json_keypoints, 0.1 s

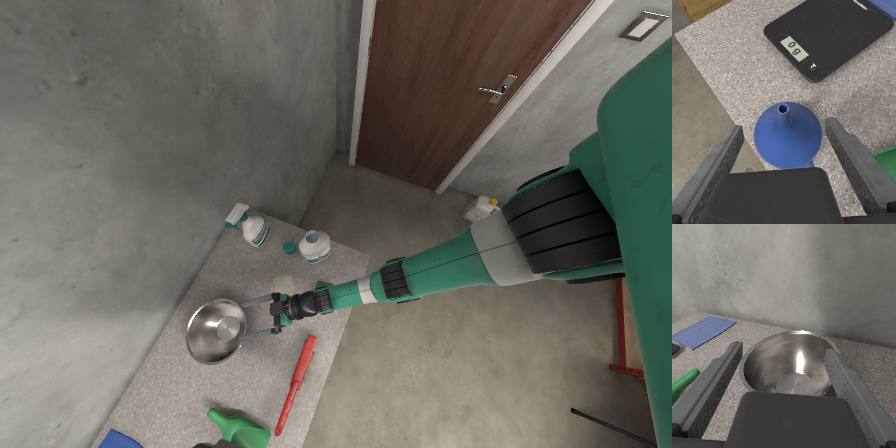R 462 39 205, 86 46 -22, 41 -88 -25, 80. L 278 523 132, 41 49 -77, 77 -64 0, 80. Base. Head -75 69. Camera 215 -54 915, 10 -35 -93, -96 -27 0
{"right": {"points": [358.9, -16.2, 231.3, 441.5, 83.3, 217.6, 482.6, -4.4, 192.9]}, "left": {"points": [228.7, 464.7, 224.7, 316.1, 491.2, 132.2, 239.5, 555.4, 132.2]}, "base": [0.0, 0.0, 0.000], "head": [-1.301, 1.200]}

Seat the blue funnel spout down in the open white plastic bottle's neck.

{"right": {"points": [359.0, -16.2, 231.3, 441.5, 83.3, 217.7, 482.6, -4.4, 193.0]}, "left": {"points": [231.1, 467.4, 219.7, 312.7, 498.7, 127.1, 247.6, 553.4, 127.2]}, "base": [0.1, 0.0, 0.000], "head": [-1.299, 1.200]}
